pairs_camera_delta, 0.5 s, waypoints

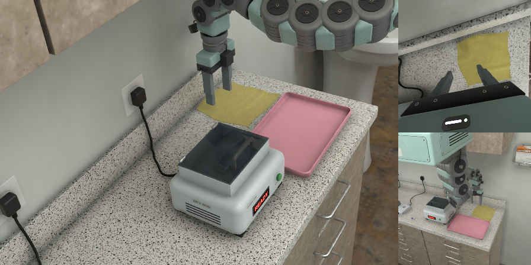R 55 -109 1510, 9 78 61, 58 -54 61, 69. Base. Camera 928, -9 -78 -62

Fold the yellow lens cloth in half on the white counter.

position x=+4 y=+25 z=+0 rotation rx=+0.0 ry=+0.1 rz=+0.1 grip=-38
